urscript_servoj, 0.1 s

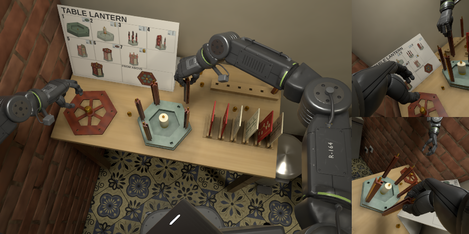R joints 80 25 -99 67 120 -52 -62, 572 -51 225, 0 -1 -100, 1 100 -1, 10, tips 13 28 105, 20 48 106, 6 52 105, -8 35 52, -18 34 47. L joints 86 72 -107 98 113 -24 -17, 532 299 259, 3 -27 -96, -88 45 -15, 30, tips 12 -18 105, 20 -60 105, 6 -61 105, -8 -34 55, -18 -33 50. Torso joints 880. Base. Camera 151 25 1063, 34 -3 -94, -9 -100 0
servoj([1.3940, 0.4425, -1.7247, 1.1668, 2.0880, -0.9125, -1.0869]) # right
rq_move(225) # right
set_thumb([0.013, 0.028, 0.105]) # right
set_index([0.020, 0.048, 0.106]) # right
set_middle([0.006, 0.052, 0.105]) # right
set_ring([-0.008, 0.035, 0.052]) # right
set_little([-0.018, 0.034, 0.047]) # right
servoj([1.4923, 1.2631, -1.8759, 1.7060, 1.9652, -0.4253, -0.3027]) # left
rq_move(161) # left
set_thumb([0.012, -0.018, 0.105]) # left
set_index([0.020, -0.060, 0.105]) # left
set_middle([0.006, -0.061, 0.105]) # left
set_ring([-0.008, -0.034, 0.055]) # left
set_little([-0.018, -0.033, 0.050]) # left
set_torso([0.880])
set_base([0.000, 0.000, 0.0000])

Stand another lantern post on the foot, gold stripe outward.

servoj([1.3595, 0.3015, -1.6881, 0.9879, 2.1513, -1.0676, -1.3395]) # right
rq_move(255) # right
set_thumb([0.014, 0.033, 0.104]) # right
set_index([0.020, 0.046, 0.105]) # right
set_middle([0.005, 0.050, 0.105]) # right
set_ring([-0.008, 0.034, 0.052]) # right
servoj([1.4976, 1.2656, -1.8766, 1.7109, 1.9600, -0.4283, -0.2955]) # left
rq_move(163) # left
set_thumb([0.012, -0.019, 0.105]) # left
set_ring([-0.008, -0.033, 0.055]) # left
set_torso([0.878])
